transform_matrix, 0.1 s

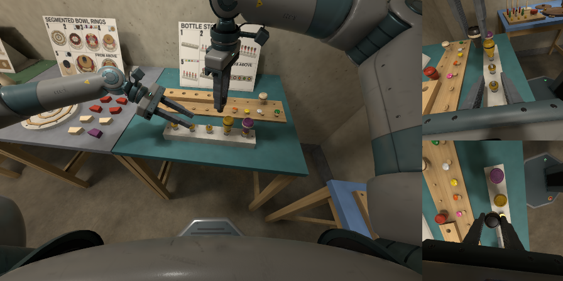R 523 -34 164, 0 0 -100, -90 45 0, 40. L 507 82 92, -11 -84 -53, -99 13 0, 42. Base. Camera 129 1 470, 59 0 -80, 0 -100 0
right matrix: -0.445 -0.895 0.002 0.523 -0.895 0.445 -0.004 -0.034 0.002 -0.003 -1.000 0.164; gripper: 0.040
left matrix: -0.068 -0.992 -0.110 0.507 -0.528 0.130 -0.839 0.082 0.847 0.001 -0.532 0.092; gripper: 0.042
base: 0.000 0.000 0.000

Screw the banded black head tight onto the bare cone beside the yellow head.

right matrix: -0.249 -0.968 0.002 0.499 -0.968 0.249 -0.004 0.004 0.004 -0.003 -1.000 0.135; gripper: 0.030
left matrix: -0.068 -0.992 -0.110 0.507 -0.528 0.130 -0.839 0.082 0.846 0.001 -0.532 0.092
